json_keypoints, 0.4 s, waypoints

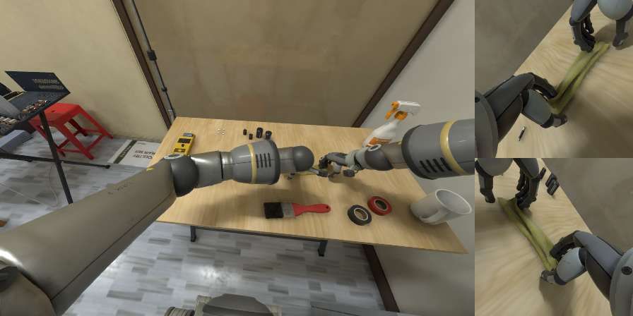R 671 -301 21, -3 0 -100, 90 44 -3, 34, tips 13 16 104, 18 62 105, 3 62 105, -11 63 102, -23 65 92. L 653 -159 22, -3 -1 -100, -98 17 3, 39, tips 12 -13 104, 18 -65 105, 3 -65 105, -11 -65 103, -24 -67 92. Camera 280 8 526, 64 6 -76, 10 -99 0
{"right": {"points": [675.2, -300.1, 141.1, 646.9, -312.3, 22.1, 695.2, -288.9, 20.3], "thumb": [12.9, 16.1, 104.2], "index": [17.5, 62.4, 105.2], "middle": [3.1, 62.4, 105.3], "ring": [-10.7, 63.1, 101.9], "little": [-23.0, 64.9, 91.9]}, "left": {"points": [656.8, -158.6, 142.4, 623.7, -154.2, 23.4, 681.8, -164.4, 21.5], "thumb": [12.3, -13.4, 104.4], "index": [17.6, -65.1, 104.8], "middle": [3.4, -65.1, 105.0], "ring": [-10.8, -65.0, 102.6], "little": [-23.6, -67.4, 91.6]}}

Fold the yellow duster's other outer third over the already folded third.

{"right": {"points": [654.4, -310.2, 164.4, 624.2, -322.2, 45.9, 672.0, -299.0, 43.3], "thumb": [12.7, 16.5, 104.5], "index": [18.0, 62.7, 105.1], "little": [-22.9, 64.1, 92.0]}, "left": {"points": [636.5, -160.6, 153.5, 603.3, -151.9, 34.8, 659.3, -171.1, 32.5], "thumb": [12.3, -13.5, 104.4], "middle": [3.4, -65.0, 105.7], "little": [-23.5, -67.5, 91.5]}}
